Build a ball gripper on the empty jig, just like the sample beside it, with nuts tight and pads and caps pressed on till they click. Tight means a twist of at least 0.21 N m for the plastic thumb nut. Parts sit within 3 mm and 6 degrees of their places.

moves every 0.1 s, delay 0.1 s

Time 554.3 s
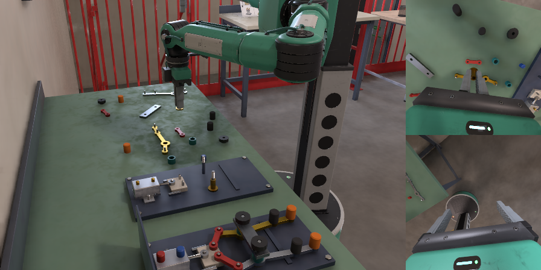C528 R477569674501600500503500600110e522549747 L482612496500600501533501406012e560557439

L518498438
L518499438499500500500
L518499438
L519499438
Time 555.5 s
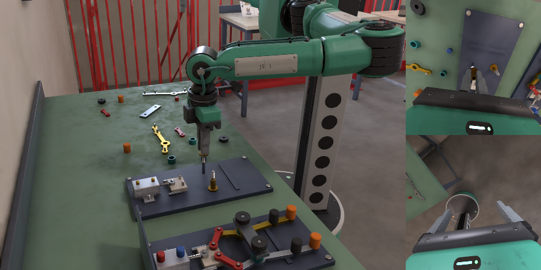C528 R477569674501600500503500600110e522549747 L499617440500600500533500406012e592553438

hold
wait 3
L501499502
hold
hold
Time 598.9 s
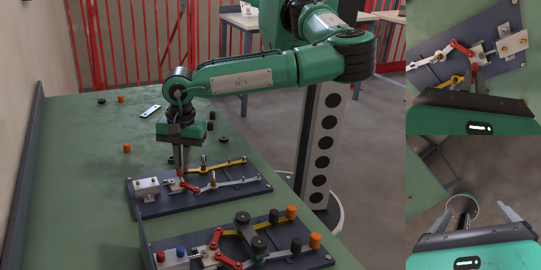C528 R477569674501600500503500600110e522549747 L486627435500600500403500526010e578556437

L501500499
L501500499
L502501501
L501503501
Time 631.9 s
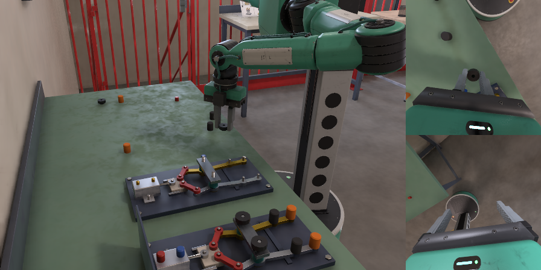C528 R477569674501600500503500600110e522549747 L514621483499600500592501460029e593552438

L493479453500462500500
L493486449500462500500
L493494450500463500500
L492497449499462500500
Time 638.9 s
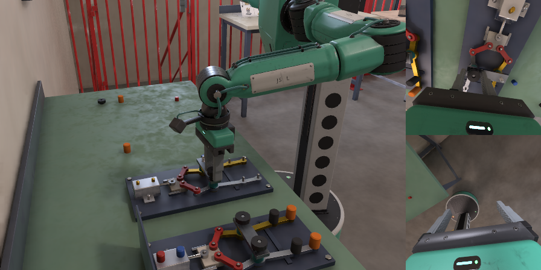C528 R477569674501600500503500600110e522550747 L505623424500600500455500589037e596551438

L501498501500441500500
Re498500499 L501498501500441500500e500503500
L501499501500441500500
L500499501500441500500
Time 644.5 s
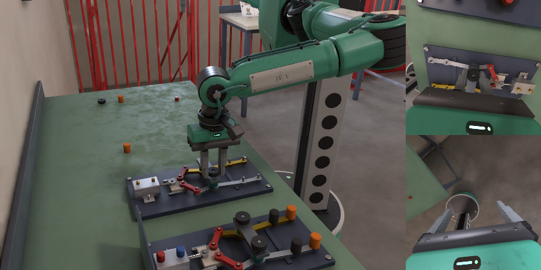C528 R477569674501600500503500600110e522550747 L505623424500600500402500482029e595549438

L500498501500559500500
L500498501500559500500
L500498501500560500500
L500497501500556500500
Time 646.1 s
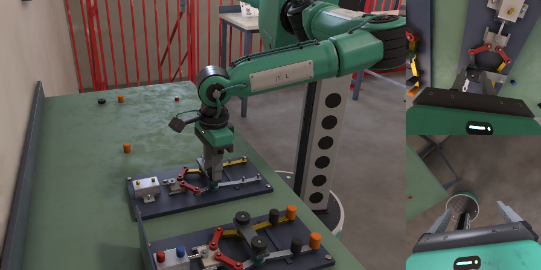C528 R477569674501600500503500600110e522550747 L505623424500600500446500584037e595549438

L501498500500440500500
L501498501500441500500
L502499501500440500500e498504499
L501499501500440500500
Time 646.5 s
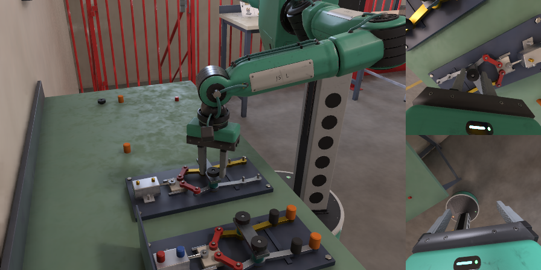C528 R477569674501600500503500600110e522550747 L505623424500600500402500522037e595548438

L501498501500440500500
L501499501500440500500
L501499501500440500500
L501499501500440500500
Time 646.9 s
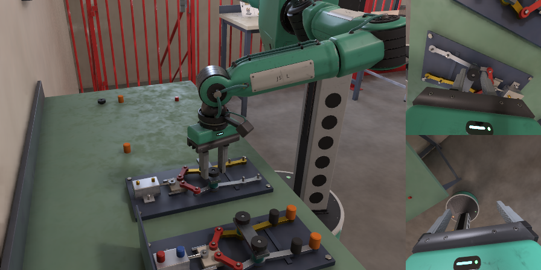C528 R477569674501600500503500600110e522550747 L505623424500600500422500438037e595549438

L501498501500440500500
L501498500500441500500
L501499500500440500500
L501499500500440500500
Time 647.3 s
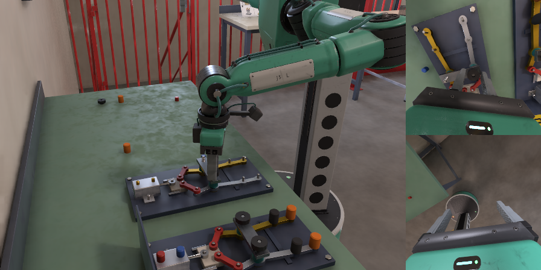C528 R477569674501600500503500600110e522550747 L505623424500600500499500400037e595548438

L501499501500441500500e499505499
L501499501500441500500
L501498501500440500500
L501499501500441500500
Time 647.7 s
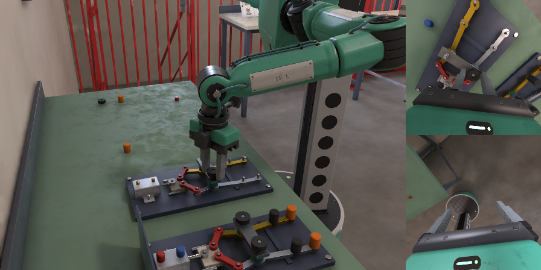C528 R477569674501600500503500600110e522550747 L505623424500600500584500446037e595549438

L501498501500440501500
L501498501500441501500
L501499501500440500500
L501499501500441500500
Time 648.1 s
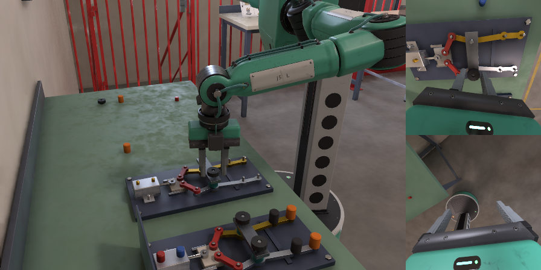C528 R477569674501600500503500600110e522550747 L505623424500600500595500532037e595549438

L501499501500441500500
L501499501500441500500
L501499501500444500500
L501499501500466501500
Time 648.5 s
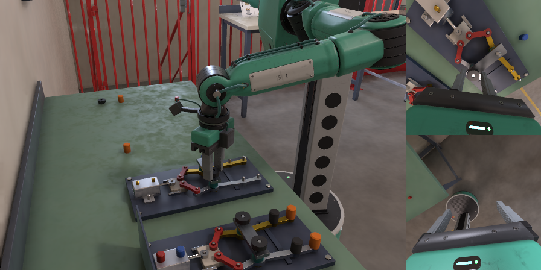C528 R477569674501600500503500600110e522550747 L505623424500600500535500594037e595548438

L501499500500488501500
L501499500500498500500
hold
hold
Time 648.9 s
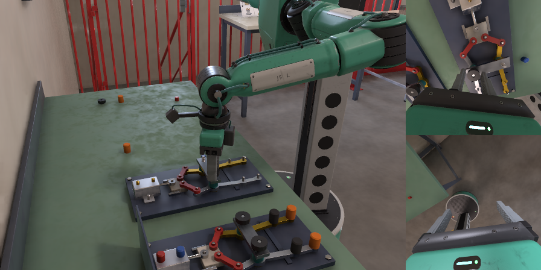C528 R477569674501600500503500600110e522550747 L505623424500600500516500599037e595548438

L501499501500500500463
hold
hold
hold
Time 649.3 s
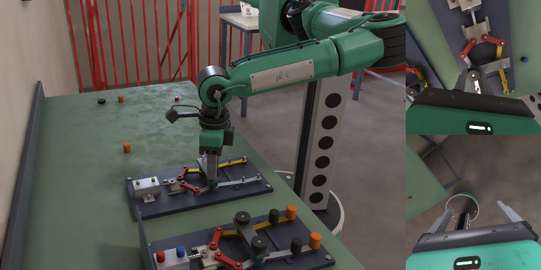C528 R477569674501600500503500600110e522550747 L505623424500600500516500599029e595548438

L501499501499504500500
L501499501499525500500e498505499
L501499501500548500500
L501499501500557500500
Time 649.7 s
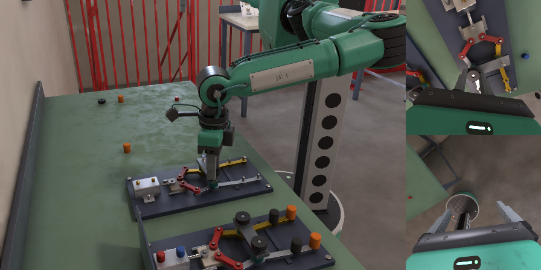C528 R477569674501600500503500600110e522550747 L505623424500600500531500595029e595549438

L501499501500559500500
L500499501500559500500
L500499501500560500500
L500499501500560500500
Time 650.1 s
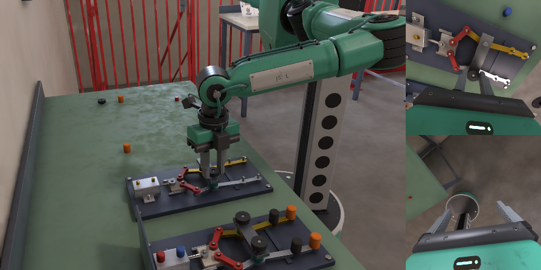C528 R477569674501600500503500600110e522550747 L505623424500600500593500537029e595549438

L501498501500560500500
L501499500500559500500
L501499500500559500500
L500499501500559500500e499505499
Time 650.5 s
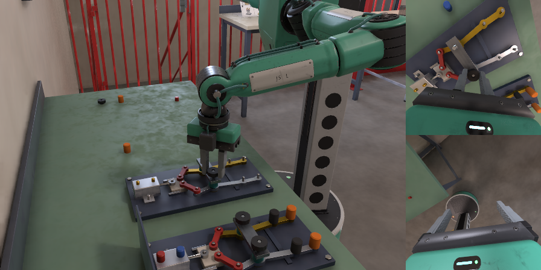C528 R477569674501600500503500600110e522550747 L505623424500600500587500451029e595548438

L500498501500560500500
L500498501500559500500
L500498501500560500500
L500498501500560500500
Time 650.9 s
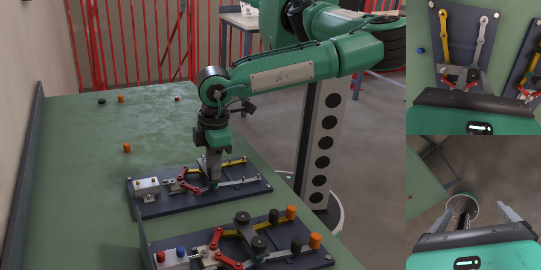C528 R477569674501600500503500600110e522550747 L505623424500600500505500400029e595549438

L500499501500559500500
L500499501500559500500
L500499501500559500500
L500498501500560500500
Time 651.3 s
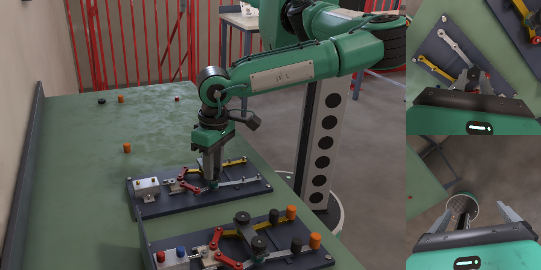C528 R477569674500600500503500600110e522550747 L505623424500600500434500425029e595549438

L500498501500560500500
L500498501500560500500
L500498501500560500500e499505499
L500499501500559500500
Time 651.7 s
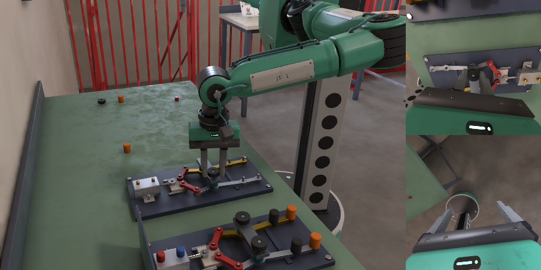C528 R477569674501600500503500600110e522550747 L505623424500600500400500505029e595548438

L500499501500560500500
L500499501500560500500
L500499501500556500500
L500499501500534500500
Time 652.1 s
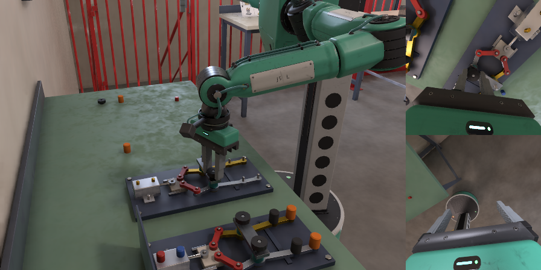C528 R477569674500600500503500600110e522550747 L505623424500600500441500581029e595549438

L500499501500512500500
hold
hold
L500499501500500500514
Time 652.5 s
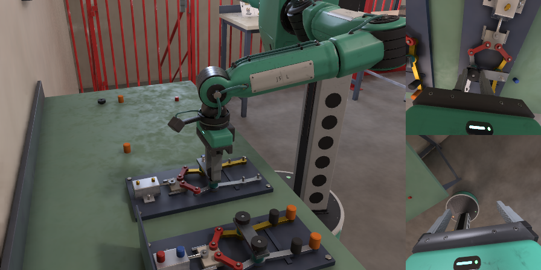C528 R477569674501600500503500600110e522550747 L505623424500600500468500595029e595549438

L500499501500500500508
hold
hold
L502498500500496500500
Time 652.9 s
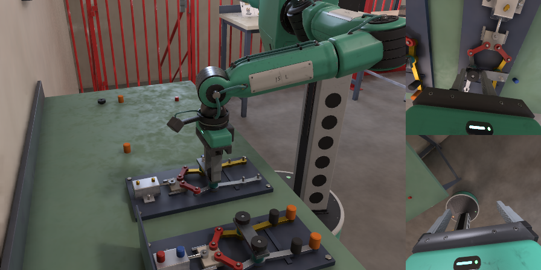C528 R477569674501600500503500600110e522550747 L504623424500600500469500595037e595549438

L502498500500475500500
L501498501500453500500
L501499501500442500500
L501499501500441500500
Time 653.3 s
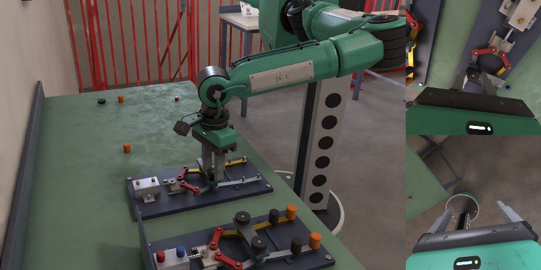C528 R477569674501600500503500600110e522550747 L505623424500600500437500578037e595549438

L501498501499441500500
L501498501499441500500
L502499501500440500500e498504499
L501499500500440500500
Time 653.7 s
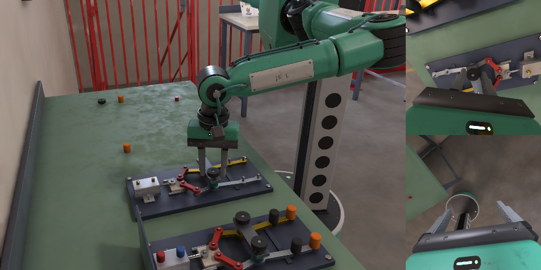C528 R477569674501600500503500600110e522550747 L505623424500600500401500489037e595549438

L501499500500441500500
L501499501500440500500
L501498502500440500500
L501498501500440500500
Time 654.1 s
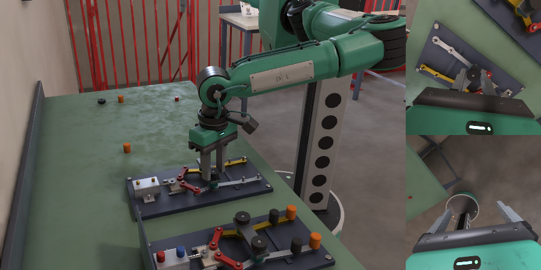C528 R477569674501600500503500600110e522550747 L505623424500600500437500422037e595549438

L501499501500441500500
L500499500500440500500
L500499500500441500500
L501499500500441500500
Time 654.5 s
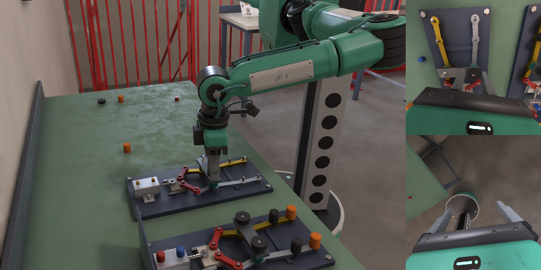C528 R477569674501600500503500600110e522550747 L505623424500600500522500402037e595549438

L501498501500440500500e500504499
L501498501500440501500
L501499501500441501500
L502500501500441500500
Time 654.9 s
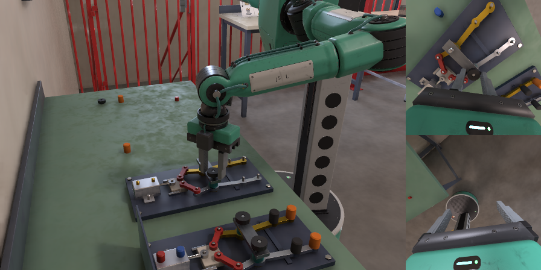C528 R477569674501600500503500600110e522549747 L504623424500600500590500455037e595549438

L501499501500440500500
L500498501500440500500
L501499501500440500500
L501499500500440500500
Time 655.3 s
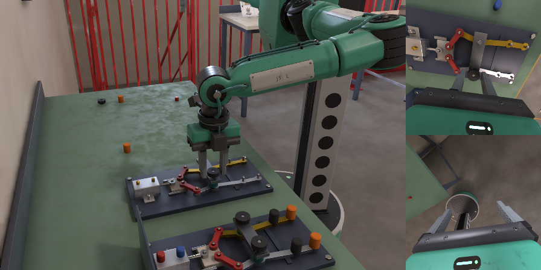C528 R477569674501600500503500600110e522549747 L505623424500600500591500541037e595549438

L501499500500440500500
L501499501500445500500
L501500501500466500500
hold
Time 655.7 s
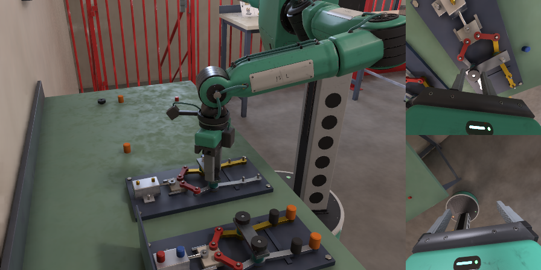C528 R477569674501600500503500600110e522549747 L505623424500600500527500596037e595548438

hold
L501498501
L501498501500500500463
hold
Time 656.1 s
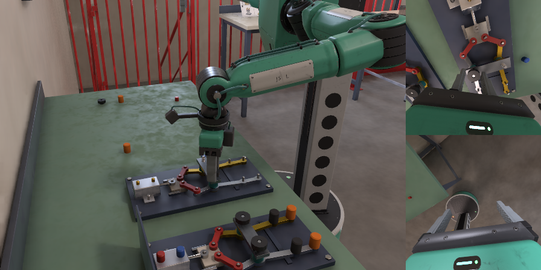C528 R477569674501600500503500600110e522549747 L505623424500600500516500599037e595548438

hold
hold
L501499500499504500500
L501499500499525500500e501503500
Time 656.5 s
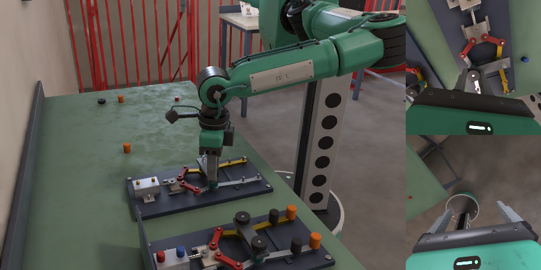C528 R477569674501600500503500600110e522549747 L505623424500600500518499598029e595548438

L501499500499547501500
L501499500500558501500
L501499500500559500500
L501499500499560500500
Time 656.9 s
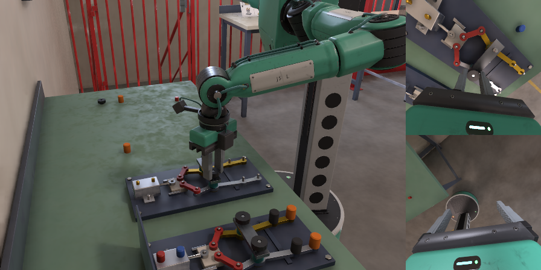C528 R477569674501600500503500600110e522550747 L505623424500600501576500566029e595549438

L501499500500559500500
L500499500500560500500
L500499500500560500500
L500499500500561500500e499504499
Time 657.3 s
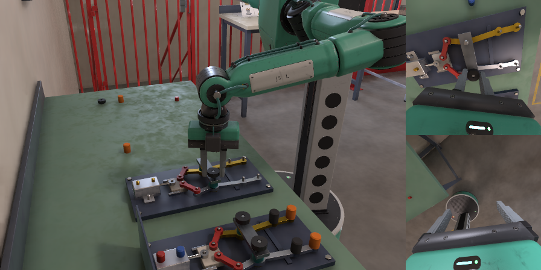C528 R477569674501600500503500600110e522550747 L505623424500600500599500483029e595548438

L500499500500560500500
L500499501500559500500
L500499501500559501500
L500499501500560501500
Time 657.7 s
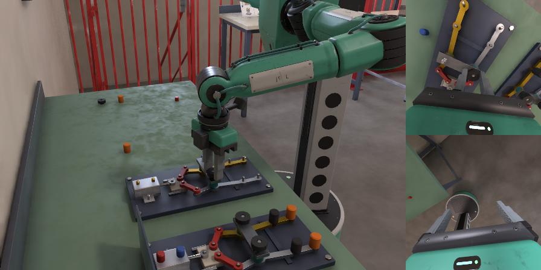C528 R477569674501600500503500600110e522550747 L505623424501600500549500413029e595549438

L500499501500561500500
L500498501500560500500
L500498500500560500500
L500498501500559500500
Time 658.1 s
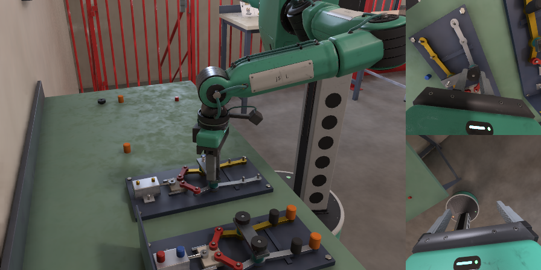C528 R477569674501600500503500600110e522550747 L505623424501600500462500407029e595549438

L500498501500560500500e500505499
L500498501500559500500
L500498501500559500500
L501498501500560500500
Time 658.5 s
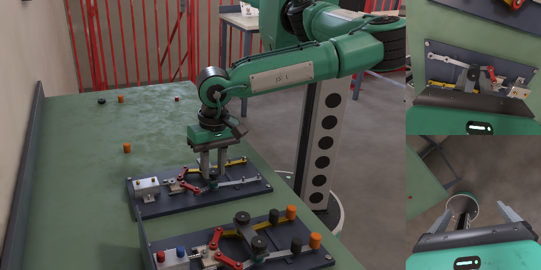C528 R477569674501600500503500600110e522550747 L505623424500600499404500471029e595550438

L501498501500560500500
L501498501500559500500
L501498501500560500500
L501498501500560500500
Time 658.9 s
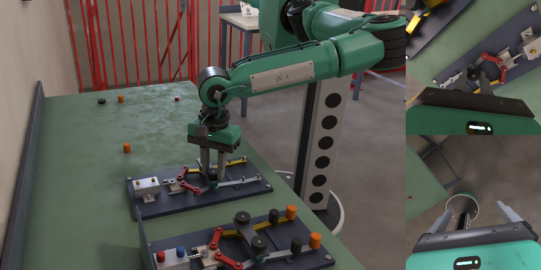C528 R477569674501600500503500600110e522550747 L505623424500600500417500556029e595549438

L501498501500555500500
L501498500500536500500
hold
hold
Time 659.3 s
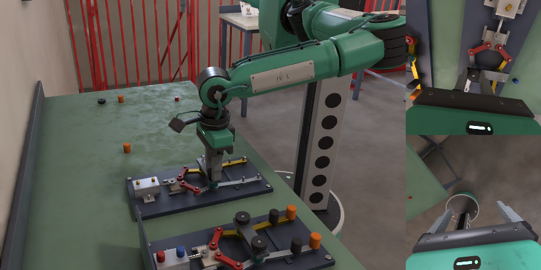C528 R477569674501600500503500600110e522550747 L505623424499600500468500595029e595549438

hold
L501498501500500500514
L501498501500500500508
hold
hold
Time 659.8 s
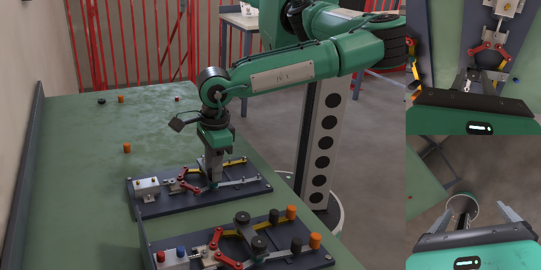C528 R477569674501600500503500600110e522550747 L505623424499600500469500595037e595549438

L501498500500487500500
L500498500500465500500
L500499501500449500500
L501499501500443500500
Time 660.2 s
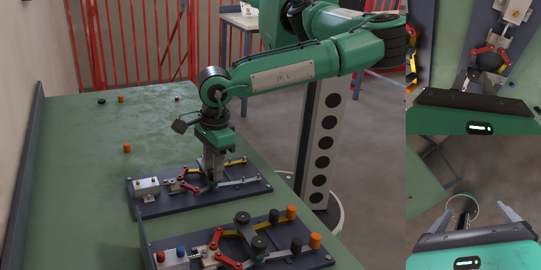C528 R477569674501600500503500600110e522550747 L505623424499600500438500579037e595549438

L501499501500443500500e499505499
L501499501500444500500
L501499501500443500500
L502500501500443500500
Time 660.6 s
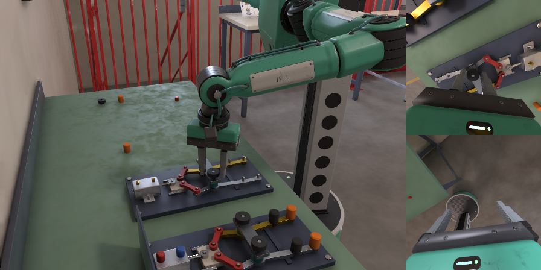C528 R477569674501600500503500600110e522550747 L505623424499600500401499517037e595549438

L501499501500444500500
L501498501500443500500
L501498501500443500500
L501499501500443500500
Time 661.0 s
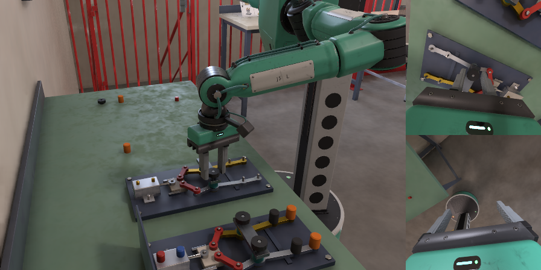C528 R477569674501600500503500600110e522550747 L505623424500600500422500437037e595549438

L501499501500443500500
L500499501500443500500
L501499501500444500500
L501499500500443500500
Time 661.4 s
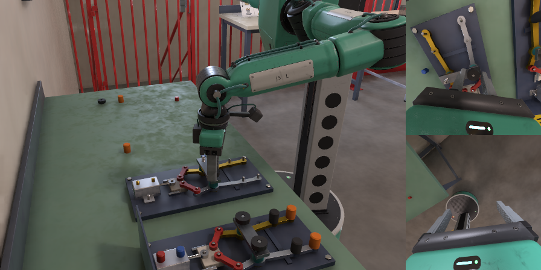C528 R477569674501600500503500600110e522550747 L505623424500600500496500400037e595549438

L501498500500443500500e499505499
L500498501500443501500
L500498501500444501500
L501499501500444500500
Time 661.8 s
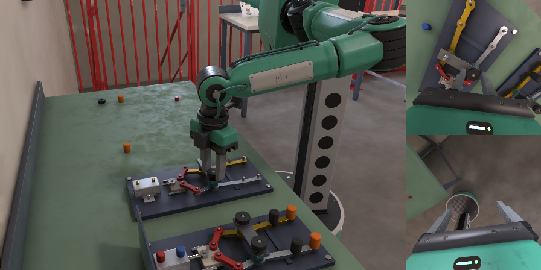C528 R477569674501600500503500600110e522550747 L504623424500600500579500439037e595549438

L501499500500443500500
L501499500500444500500
L501499501500444500500
L501499501500444500500
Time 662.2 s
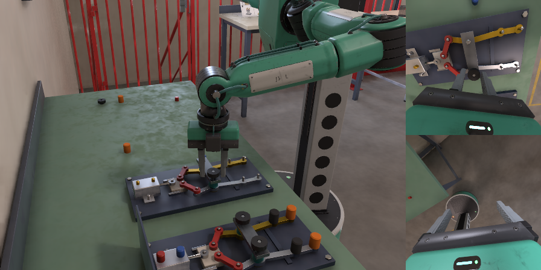C528 R477569674501600500503500600110e522550747 L505623424500600500600500509037e595549438

L501499501500456501500
L501499501500479501500
L501499501500494500500
hold
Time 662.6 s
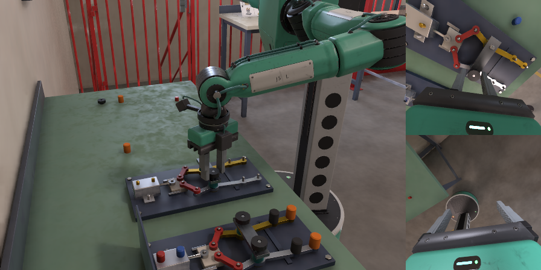C528 R477569674501600500503500600110e522550747 L505623424500600500576500565037e595549438

hold
L501499501500501500463
hold
hold
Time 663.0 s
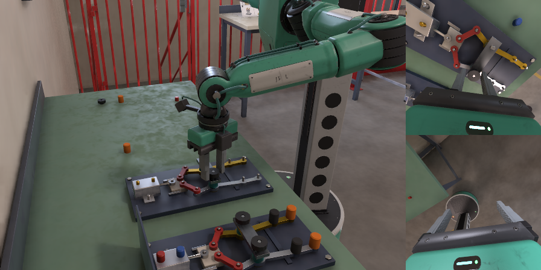C528 R477569674501600500503500600110e522550747 L505623424500600500576500565037e595549438

hold
L501499500500512501500
L501499500500533501500
L501499500499549500500
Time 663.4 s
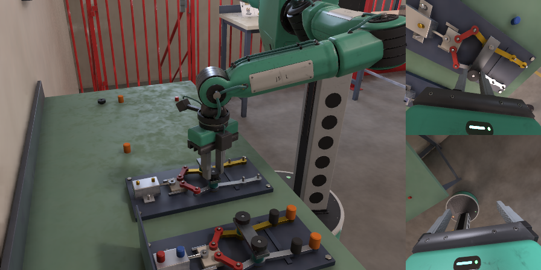C528 R477569674501600500503500600110e522550747 L505623424500600501581500559028e595549438

L501499500499555500500
L501499500500555500500e499505499
L500499500500554500500
L500499500500554500500
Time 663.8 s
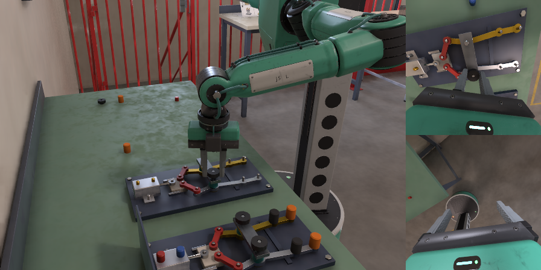C528 R477569674501600500503500600110e522550747 L505623424500600500599500486028e595549438

L500499500500554500500
L500499499500555500500
L500499499500554500500
L500499499500554501500
